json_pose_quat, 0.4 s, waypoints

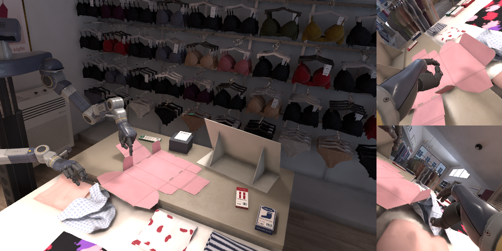R 610 -106 58, 70 -1 -71, 71 -4 70, 54, tips 15 13 124, 24 82 126, 6 81 125, -10 40 66, -21 39 59. L 663 135 126, -2 -15 -99, -99 16 0, 0, tips 33 -78 95, 29 -110 121, 5 -40 64, -10 -37 59, -22 -38 54. Base. Camera 1460 -783 820, -40 82 -41, 88 46 7
{"right": {"position": [0.610, -0.106, 0.058], "rotation": [0.269, 0.667, 0.640, 0.270], "gripper": 0.054, "thumb": [0.015, 0.013, 0.124], "index": [0.024, 0.082, 0.126], "middle": [0.006, 0.081, 0.125], "ring": [-0.010, 0.040, 0.066], "little": [-0.021, 0.039, 0.059]}, "left": {"position": [0.663, 0.135, 0.126], "rotation": [0.057, 0.648, -0.758, 0.050], "gripper": 0.000, "thumb": [0.033, -0.078, 0.095], "index": [0.029, -0.110, 0.121], "middle": [0.005, -0.040, 0.064], "ring": [-0.010, -0.037, 0.059], "little": [-0.022, -0.038, 0.054]}, "base": [0.000, 0.000, 0.000]}

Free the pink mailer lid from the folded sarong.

{"right": {"position": [0.615, -0.105, 0.056], "rotation": [0.295, 0.662, 0.629, 0.279], "gripper": 0.034, "thumb": [0.015, 0.021, 0.124], "index": [0.024, 0.073, 0.126], "middle": [0.006, 0.073, 0.125], "ring": [-0.010, 0.041, 0.066], "little": [-0.022, 0.039, 0.060]}, "left": {"position": [0.672, 0.153, 0.127], "rotation": [0.000, 0.660, -0.751, 0.001], "thumb": [0.033, -0.079, 0.095]}}
